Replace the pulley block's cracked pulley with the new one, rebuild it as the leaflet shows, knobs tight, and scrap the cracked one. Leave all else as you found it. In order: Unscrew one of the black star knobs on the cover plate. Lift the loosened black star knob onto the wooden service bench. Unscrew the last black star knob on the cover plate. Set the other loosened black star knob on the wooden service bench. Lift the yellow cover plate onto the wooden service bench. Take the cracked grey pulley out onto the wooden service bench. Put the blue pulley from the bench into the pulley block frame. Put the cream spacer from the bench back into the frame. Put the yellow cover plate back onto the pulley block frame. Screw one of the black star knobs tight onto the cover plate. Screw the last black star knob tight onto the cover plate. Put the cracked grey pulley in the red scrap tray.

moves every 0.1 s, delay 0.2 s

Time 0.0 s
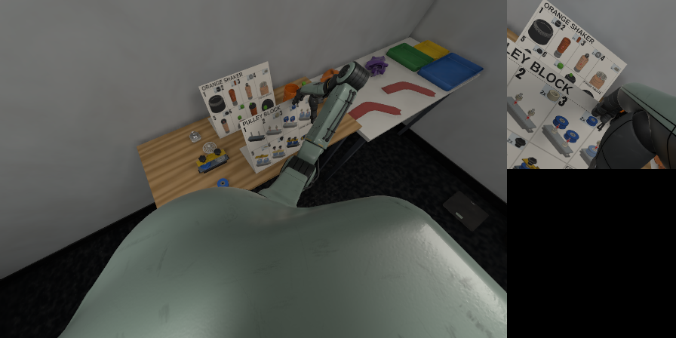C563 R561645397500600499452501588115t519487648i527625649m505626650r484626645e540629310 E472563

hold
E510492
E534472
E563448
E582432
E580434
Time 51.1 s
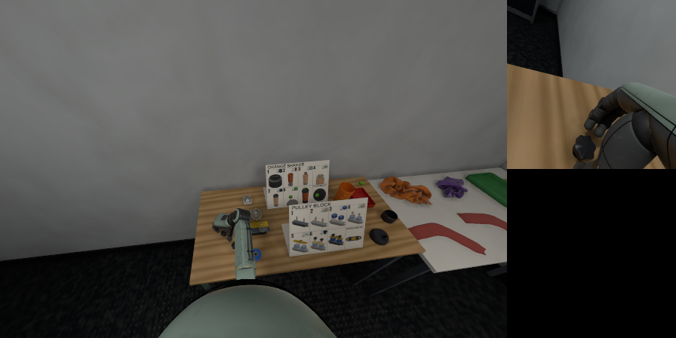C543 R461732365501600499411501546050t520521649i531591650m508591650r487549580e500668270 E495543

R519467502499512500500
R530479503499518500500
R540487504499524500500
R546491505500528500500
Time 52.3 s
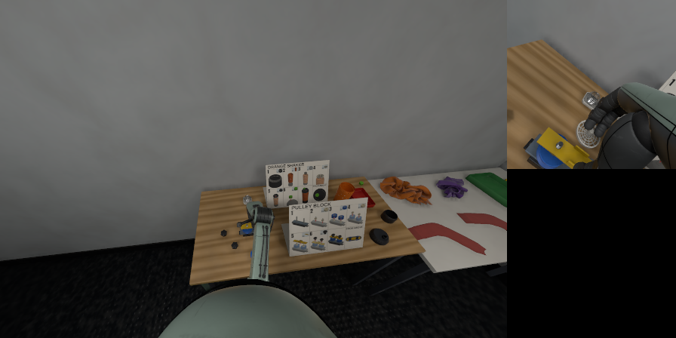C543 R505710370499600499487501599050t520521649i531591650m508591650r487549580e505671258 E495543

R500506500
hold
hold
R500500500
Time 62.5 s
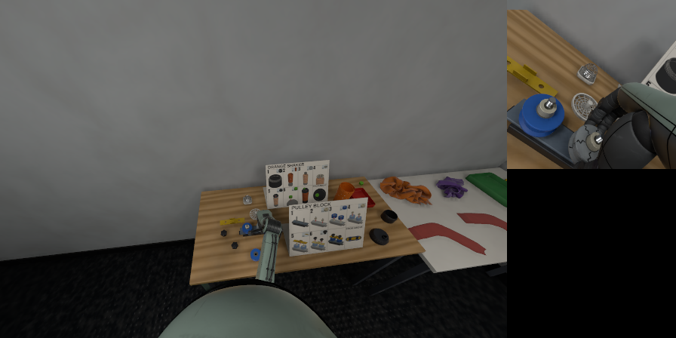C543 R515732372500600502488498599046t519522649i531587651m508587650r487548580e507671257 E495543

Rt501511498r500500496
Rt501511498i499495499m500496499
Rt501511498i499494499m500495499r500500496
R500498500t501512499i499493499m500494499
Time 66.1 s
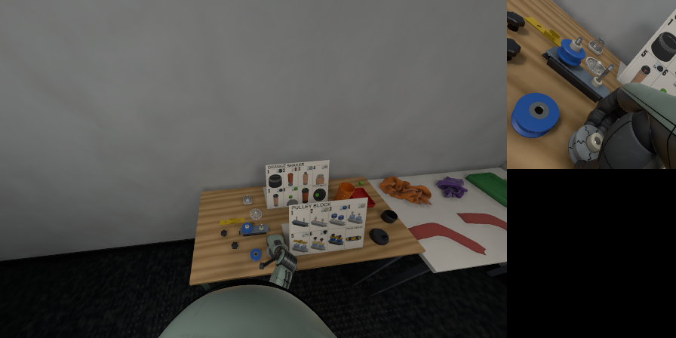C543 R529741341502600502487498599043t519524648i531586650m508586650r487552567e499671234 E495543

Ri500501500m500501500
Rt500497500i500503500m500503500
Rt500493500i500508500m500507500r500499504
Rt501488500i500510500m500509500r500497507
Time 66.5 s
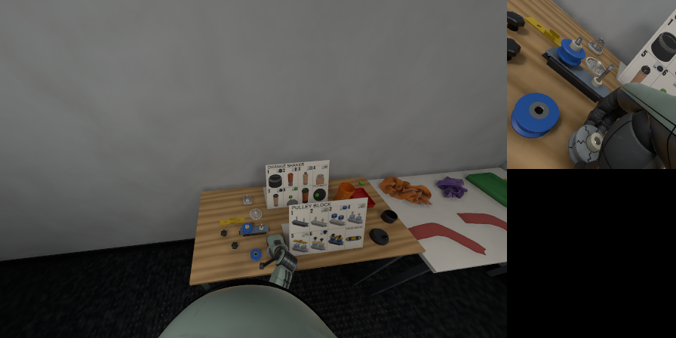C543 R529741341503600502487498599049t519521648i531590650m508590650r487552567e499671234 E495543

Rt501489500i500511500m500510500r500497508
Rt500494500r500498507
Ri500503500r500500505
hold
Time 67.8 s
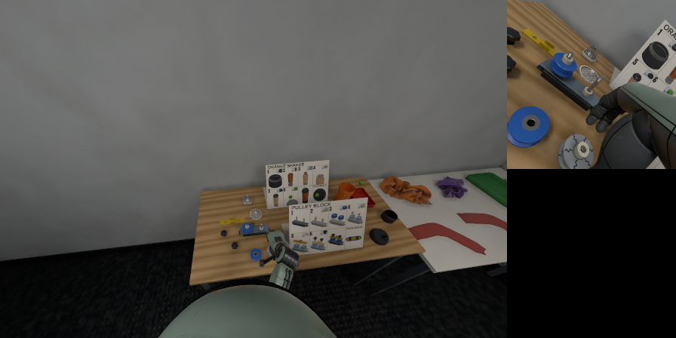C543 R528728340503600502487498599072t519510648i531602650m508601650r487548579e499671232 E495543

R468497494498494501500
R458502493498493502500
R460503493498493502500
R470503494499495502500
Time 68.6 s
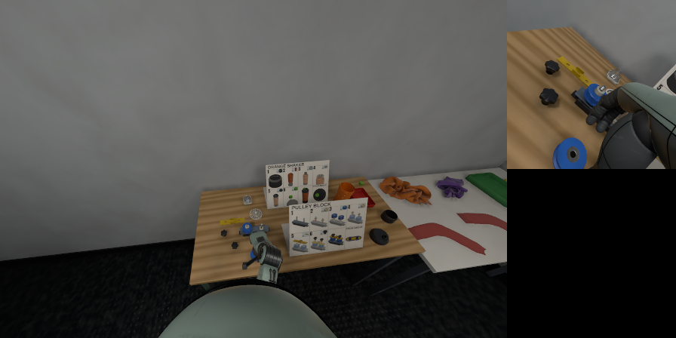C543 R507727336500600499474501597072t519510648i531602650m508601650r487548579e499670225 E495543

hold
hold
R499510499502500500500
R499520499503500500500
R499525499
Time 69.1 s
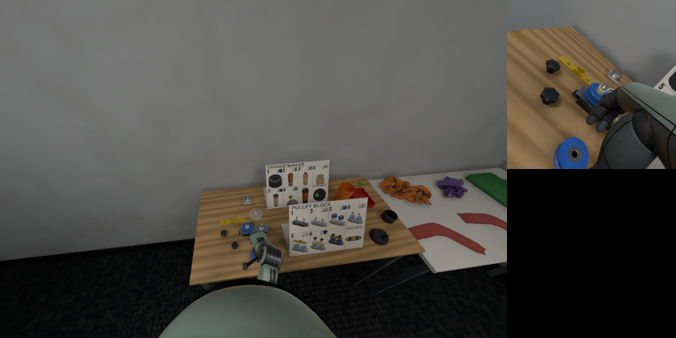C543 R507729336500600500474500597072t519510648i531602650m508601650r487548579e499670225 E495543

R500525499t500503500i500499500m501498500
R500520499501500500500i499500500m501499500
R500513500t500507500i499497499m500497499r500500499
R500507500t500502500i500499500m500499500r500500501
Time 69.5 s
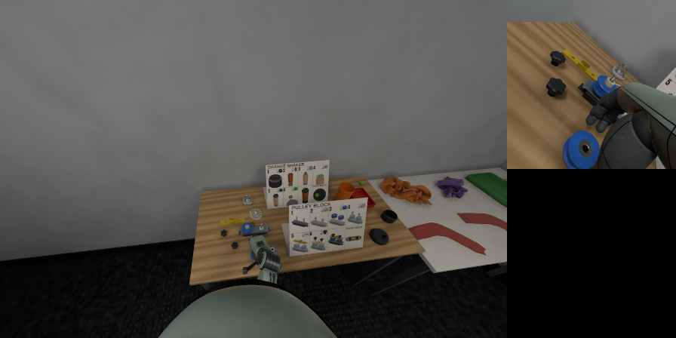C543 R507739336499600501474499597070t519511648i531601650m508600650r487548579e499670224 E495543

Rt500502500m500498500r500500501
Rt500498500i500499500m500500501
Rt500503500i500496500m500497500
Rt500506500i500493500m500494500
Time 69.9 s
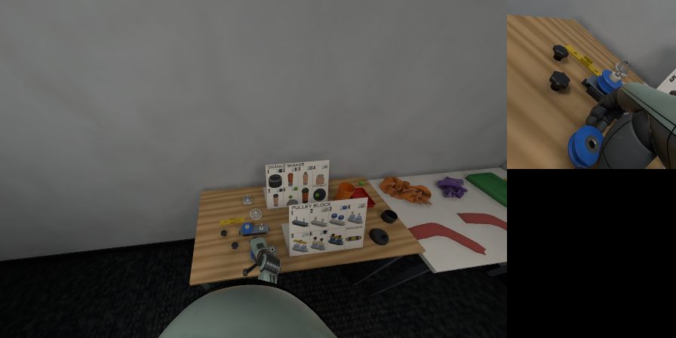C543 R507741336500600502474498597065t519515648i531599650m508598650r487548580e499670225 E495543

Rt500510500i500491500m500491500
Rt500511500i500489500m500490500
Rt500509500i500494500m500495500
Rt500498500i500499500m500495500
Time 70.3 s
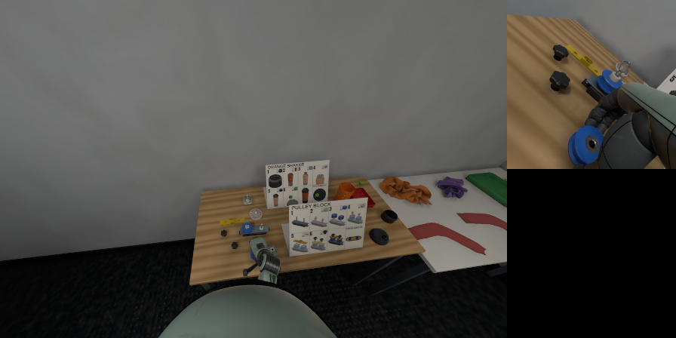C543 R507741336500600502474498597047t519523649i531590650m508589650r487548580e499670225 E495543

Rt500502499i500498499m500498499r500500499
Rt501510498i499494499m500495498r500500497
Rt501518497i499491499m500493498r500500496
Rt501519497i499492499m500492498r500500496
Rt501519496i499491498m500490497r500500496
Rt502518497i499490498r500500497
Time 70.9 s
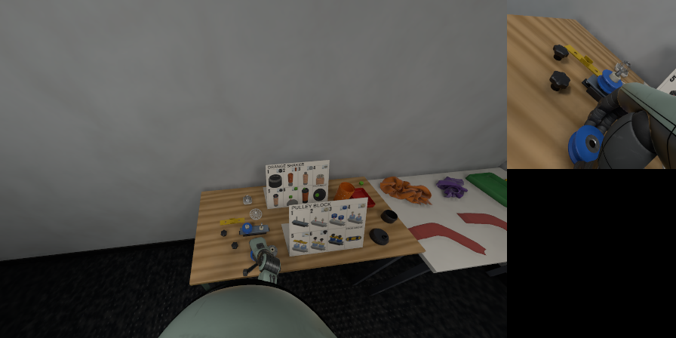C543 R507741336500600502474498597043t519525648i531587650m508587650r487548576e499670225 E495543

R500499500m499489497r500500497
R500498500r500501497
R500494500
R500489501r500501497
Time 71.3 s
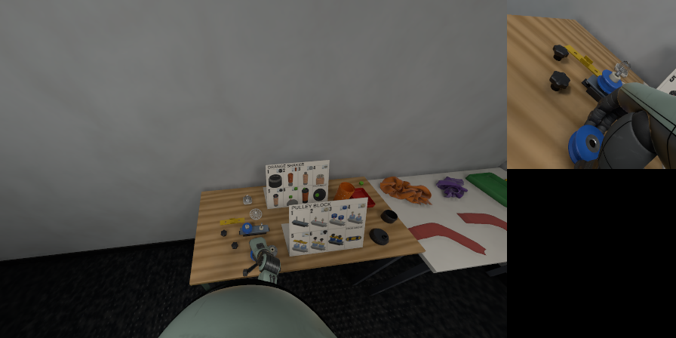C543 R507741336500600502474498597043t519525648i531587650m508587650r487549573e499670224 E495543

R500485501
R500485500r500501497
R500489500
R500495500
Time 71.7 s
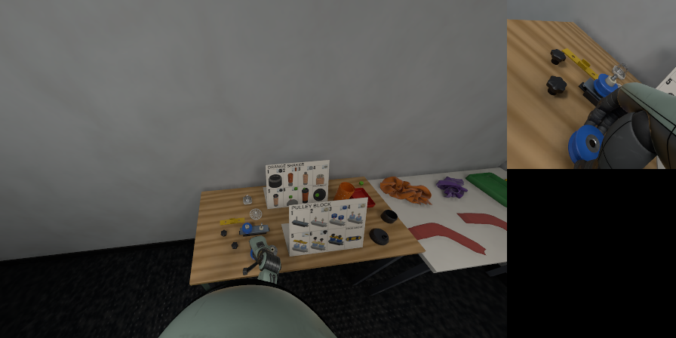C543 R507735336500600502474498597043t520525648i531587650m508587650r487550569e499670224 E495543

Rr499501499
hold
hold
R501487501
R502473504500501500500
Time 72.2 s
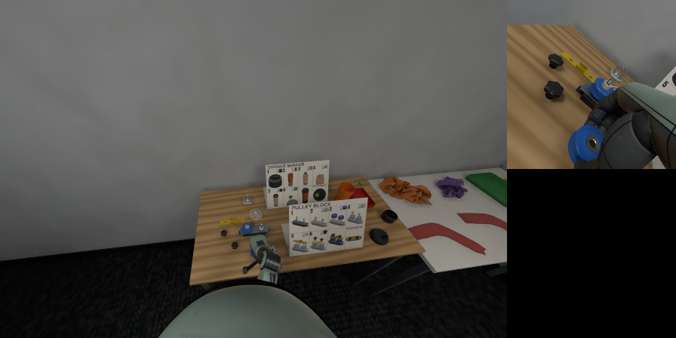C543 R507734336500600502474498597043t520525648i531587650m508587650r486551567e499670224 E495543

R503467513500502500500
R505468523500502500500
R508473536500503500500
R510480545500505499500
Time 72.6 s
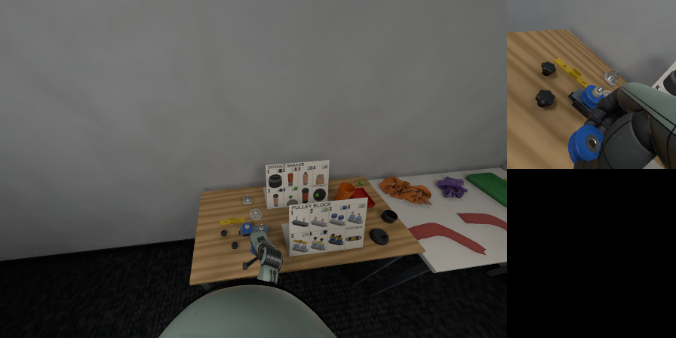C543 R508721342500600503477497597043t520525648i531587650m508587650r486551567e500671229 E495543

R511483549500505499500
R511484547500505499500
R510488540501504499500
R508495531501503500500
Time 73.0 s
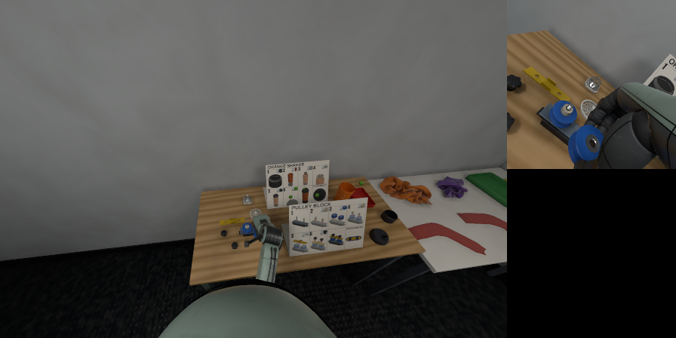C543 R512714359501600502483498599043t520525648i531587650m508587650r486551567e505671248 E495543

R504505519501502500500
R502513508
R500514502501501499500t500518497
R500510500
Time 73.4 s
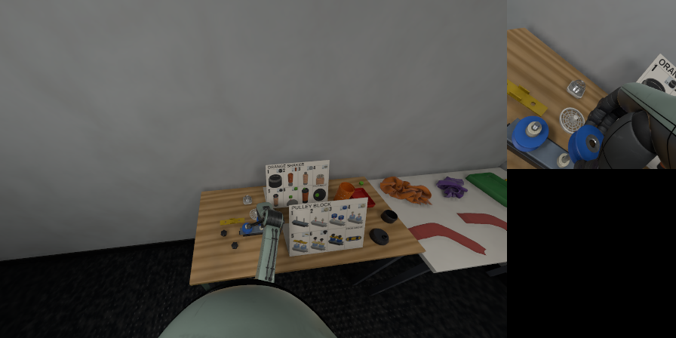C543 R515715371501600502487498599043t520525648i531587650m508587650r486551567e506671257 E495543

R500505499
hold
R500500500
hold
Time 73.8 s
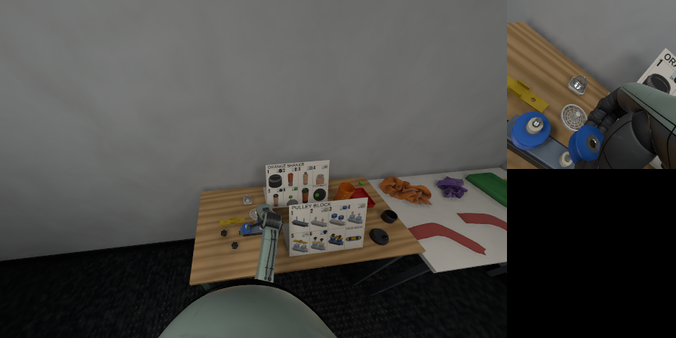C543 R515718372502600503488497599042t518525648i531587650m508587650r486551567e506671256 E495543

hold
R500501500
R500503501
R500505501
R500505500
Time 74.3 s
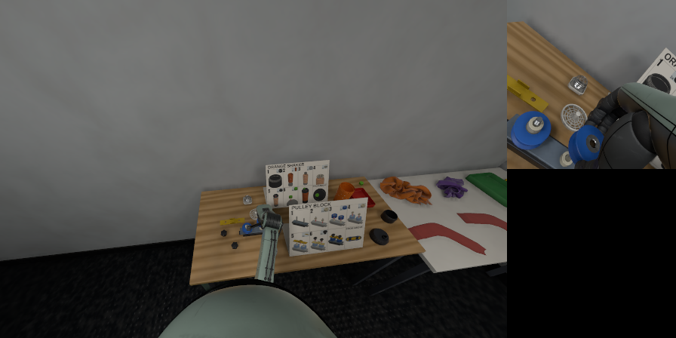C543 R515719372502600503488497599042t518525648i531587650m508587650r486551567e506671256 E495543

R500505500t502518496
R500505500
hold
hold
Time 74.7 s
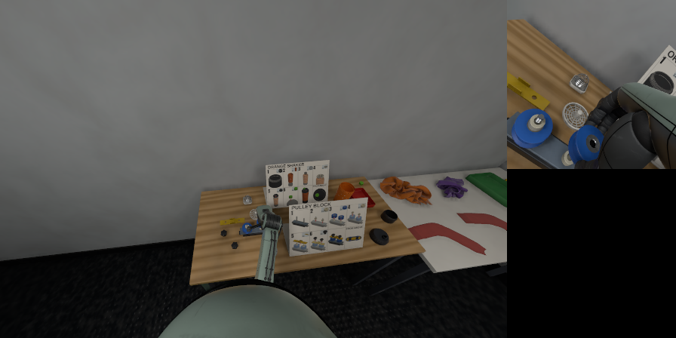C543 R515721372502600503488497599042t519525648i531587650m508587650r486551567e506671256 E495543

hold
R500508500
R500516500
R500519500
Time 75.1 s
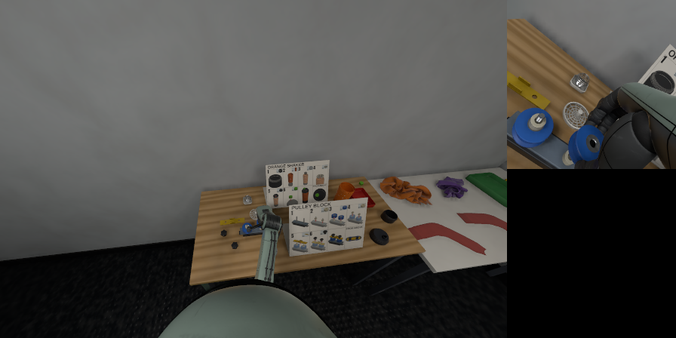C543 R515723372502600503488497599042t519525648i531587650m508586650r486551567e506671256 E495543

R501518501
R501515501
R501511500t502514498i499493499m500492498
R501506500t500505499i500498499m500498499
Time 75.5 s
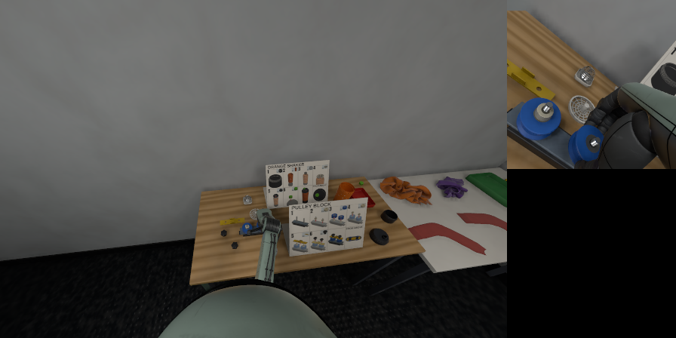C543 R515731372502600503488497599042t519525648i531586650m508586650r486551567e506671256 E495543

Rt499500500i500501500m500501500
Rt499499500
R500500500i500501500m500502500
Rt499500500
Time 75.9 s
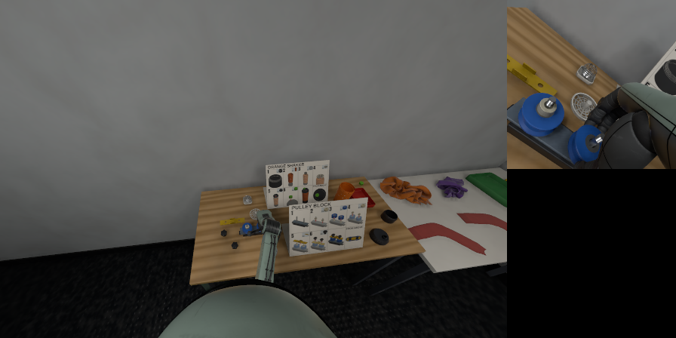C543 R516732372502600503488497599045t519523648i531588650m508587650r486551567e506671256 E495543

Rt500498500i500503500m500503500
Rt500493500i500507500m500507500r500499504
Rt501489500i500509500m500510500r500499506
Rt501489500i500510500m500511500r501499506
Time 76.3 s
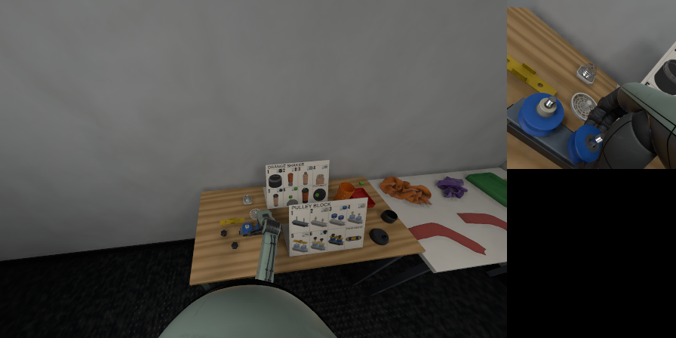C543 R515732372502600503488497599055t519518648i531593650m508593650r486551569e506671256 E495543

Rt500494500r501499507
Rt500498500r500499506
Rr500499505
hold
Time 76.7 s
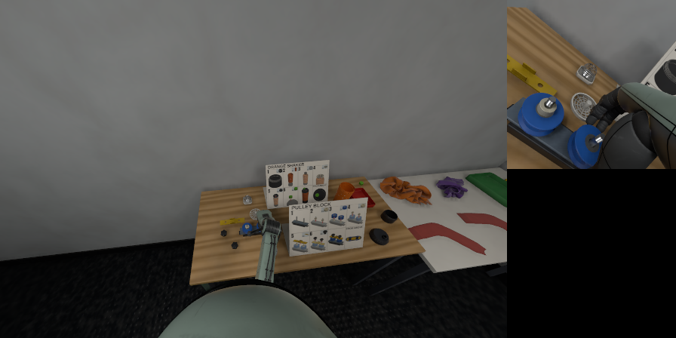C543 R515732372502600503488497599072t519510648i531601650m508602650r487549577e506671256 E495543

hold
hold
R500487501
R499473501
R499463501
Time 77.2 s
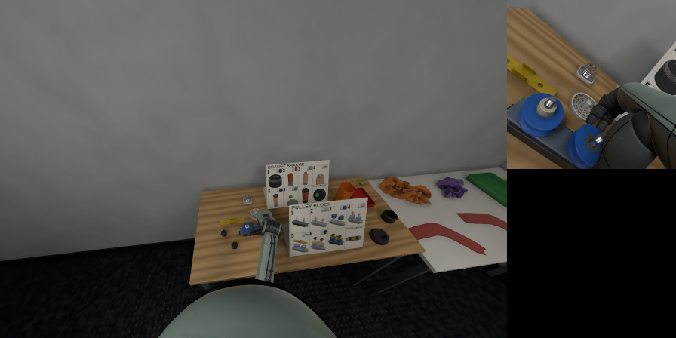C543 R515732372502600503488497599072t519510648i531601650m508602650r487549579e506671256 E495543

R500459499
R502467495
R505480489499500501500t500503500i500498500m501498500
R510496478t500506500i500494500m501495500
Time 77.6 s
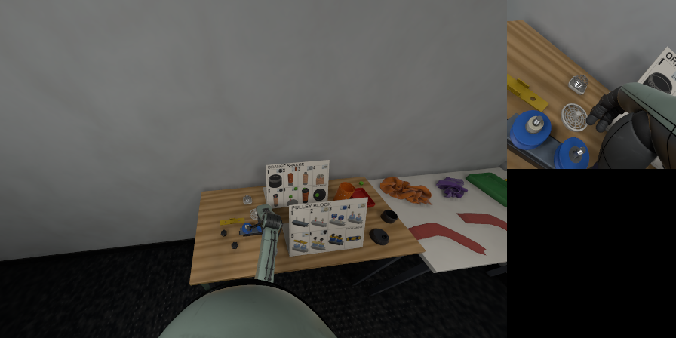C543 R516714371502600504488497599072t519510648i531601650m508602650r487549579e506671256 E495543

R515506467498500501500t500509500i500491500m500491500
R518512458t500510500i500490500m500490500
R520513456498500500500t500511500i500490500m500489500
R518513458498500500500t500503500i500495500m500495500
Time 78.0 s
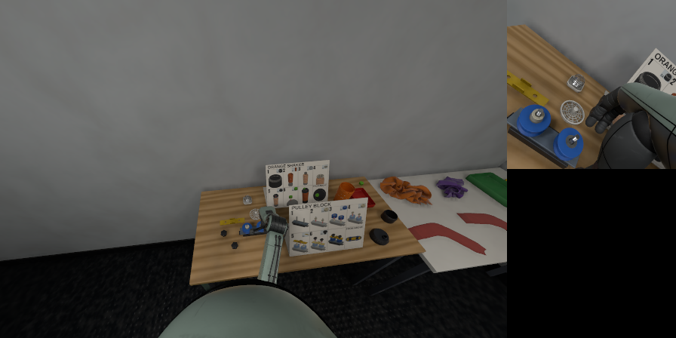C543 R520714360501600502488498599058t519517649i531594650m508595650r487549579e505672246 E495543

R515512463498500501500t500502500i500496500m500496500
R511513475t500498500i500501500m500499500
R506514487t500504500i499498500m500497499
R502513495t500501500i500499500m500499500
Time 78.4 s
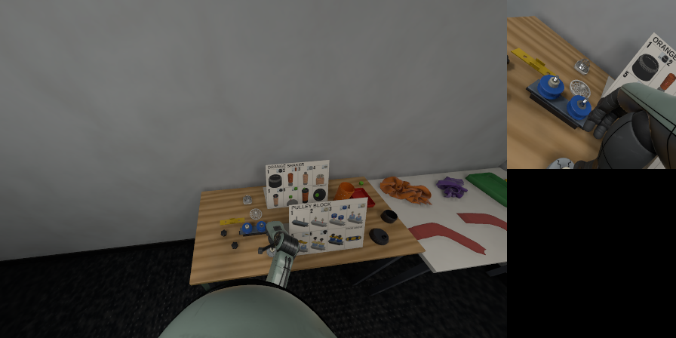C543 R528720343499600500488499599044t520524649i531586650m508587650r487549579e500671236 E495543

R501510499i500499500m500499500
R500505500t500507499i500497500m500497500r500500499
R500501500499500500500t500502500i500500501m500501500r500500501
Ri500501500m500501500
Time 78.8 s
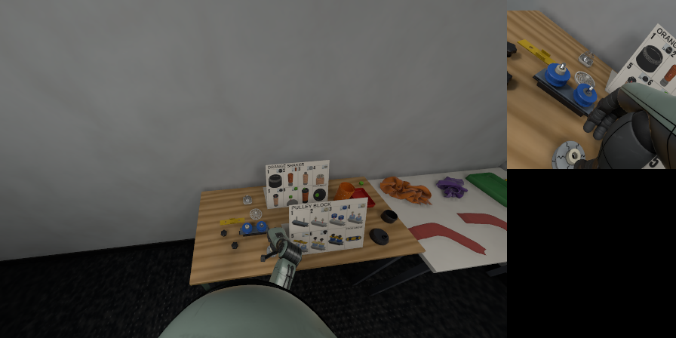C543 R529725341499600500488500599041t520525649i531585650m508585650r487549579e500671234 E495543

hold
R500501500t500501500i500496500m500498500
R501509500502500500500t500504500i500493500m500494500
R501517499504500500500t500508500i500493500m500495500
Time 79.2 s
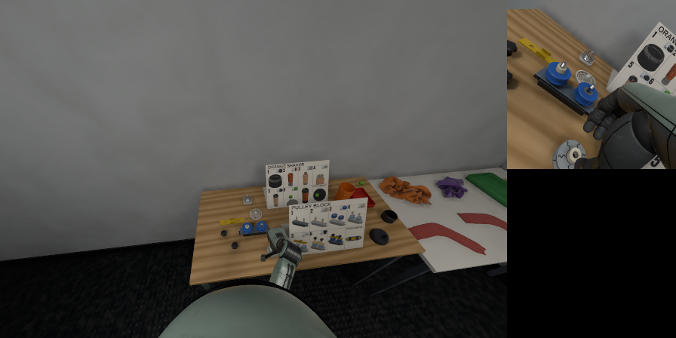C543 R529725341499600499488501599038t519528649i531585650m508585650r487549580e500671235 E495543

R501520499504500500500t500504500i500494500m500495500
R500519499t500504500i500496500m500495500
R500516500t500503500
R500511500i500498499m500499499r500500499
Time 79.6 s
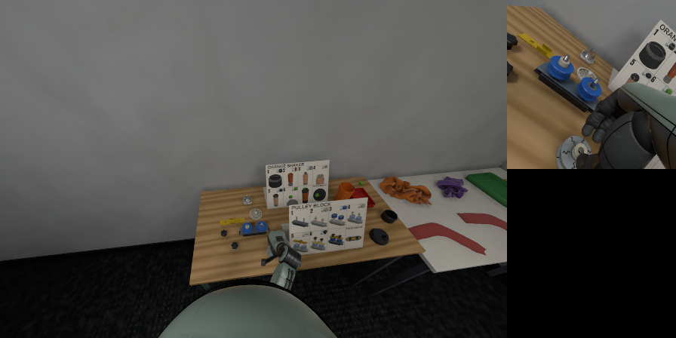C543 R529733341499600503487497599024t520534649i531576650m508578650r487549580e499671233 E495543

R500506500t500506499i500496499m500498499r500500497
Rt500501500i500500501m500499500r500499500
Rt500503499i499500500m500499500r500499500
Rt500506498i499498499m500498499r500500498
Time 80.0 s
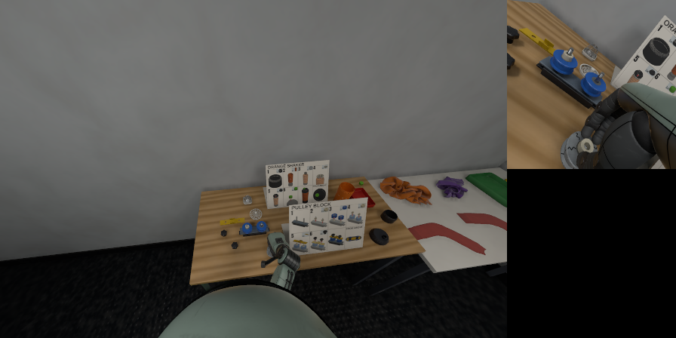C543 R529735341499600503487497599018t520537648i531574650m508575649r487549578e499671234 E495543

Rt501512497i499494498m500494498r500500496
hold
Ri500494499r500500497
Rr500500497
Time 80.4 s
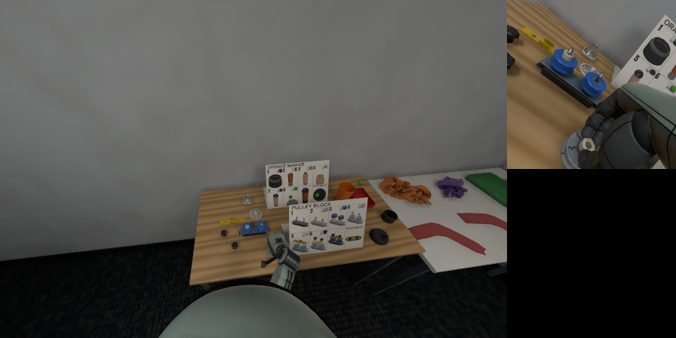C543 R529736341499600503487497599014t520540648i530573649m508573649r487548576e499671234 E495543

Ri499494498r500500497
R500500500r500501497
R500498500r500501497
R500492499
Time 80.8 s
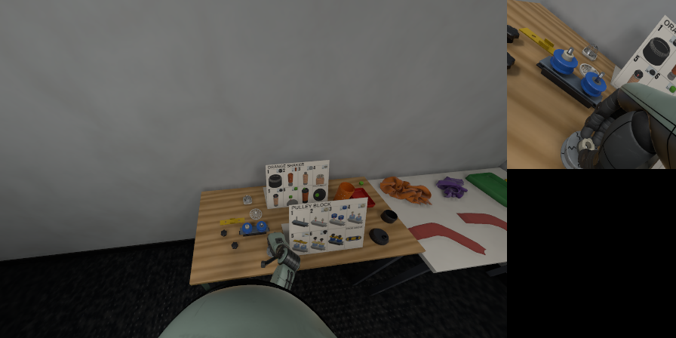C543 R529736341499600503487497599014t520540648i530573650m508573649r487548572e499671234 E495543

R500487499m499496499r500501497
R500486500
R499487500
R500492501t501510498r500502499
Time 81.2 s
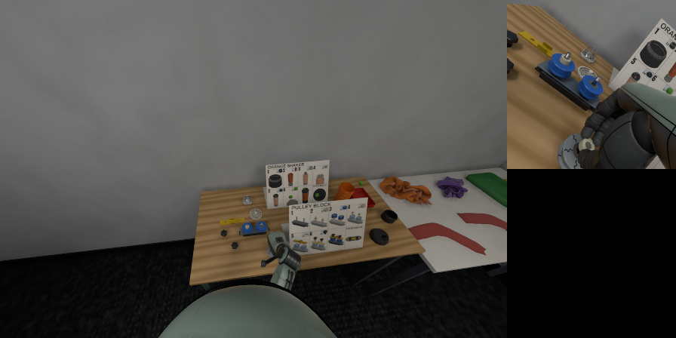C543 R529730341500600504487496599013t520540648i530573649m508573649r487550568e499671233 E495543

R500498500
hold
hold
R499489503
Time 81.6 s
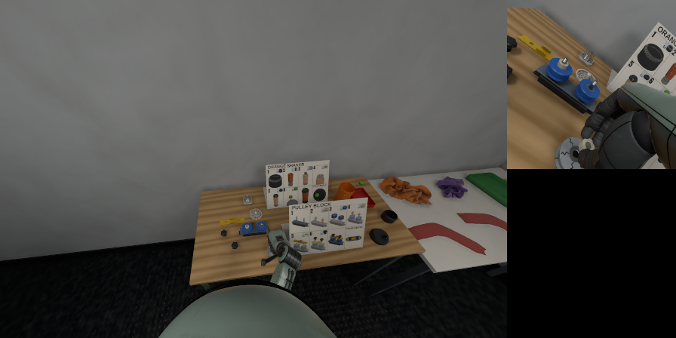C543 R529729341499600503487497599013t519540648i530573649m508573649r487552567e499671233 E495543

R498479507
R495478514
R491481523499500500500
R486483533
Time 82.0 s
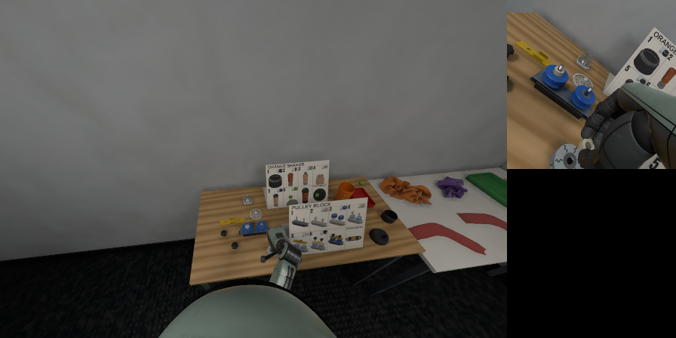C543 R528722344500600504488496599013t519540648i530573649m508573649r487552567e500671235 E495543

R482484540499500501500
R481486542499500501500
R482487540499500501500
R485490532499500500500
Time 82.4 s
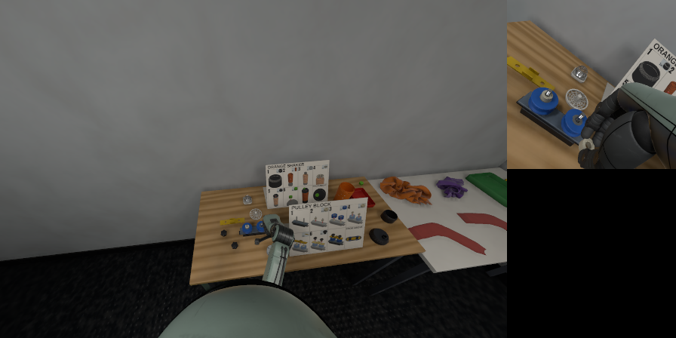C543 R521715360499600502488498599013t520540648i530573649m508573649r487552567e505672248 E495543

R490495524
R495505514
R498512507
R499513502
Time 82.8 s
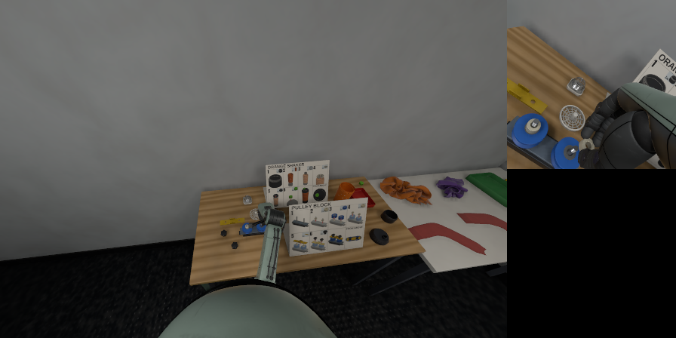C543 R516715371499600500488500599013t520540648i530573649m508573649r487552567e507670258 E495543

R499510500
hold
R500501500
hold
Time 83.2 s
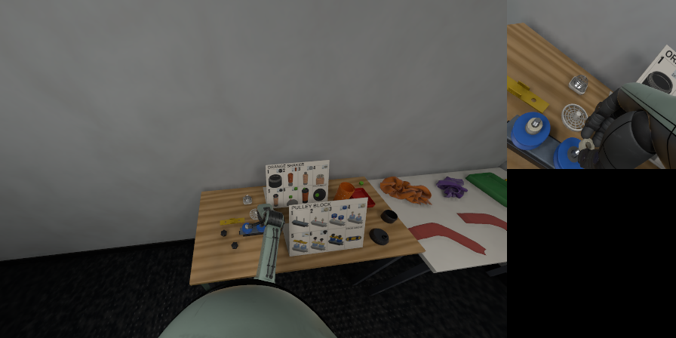C543 R516718372499600501488499599013t520540648i530573649m508573649r487552567e507670258 E495543

hold
R500502500
R500504499
R500505499
R500504499
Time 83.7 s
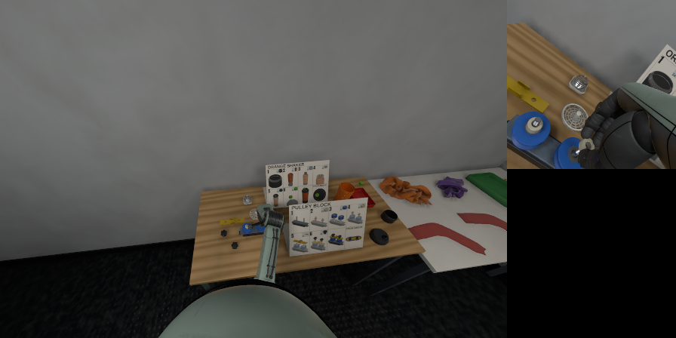C543 R516719372499600501488499599013t520540648i530573649m508573649r487552567e507670258 E495543

R499504499
R499504499t501510497m500495498
R500503500
hold
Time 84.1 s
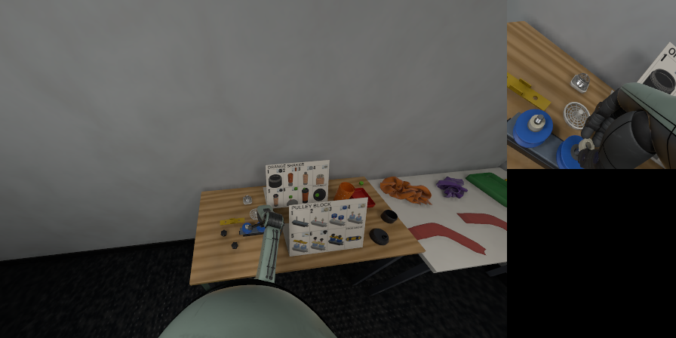C543 R515721371499600501488499599013t520540648i530573649m508573649r487552567e507670258 E495543

hold
hold
R500505500
R500510499
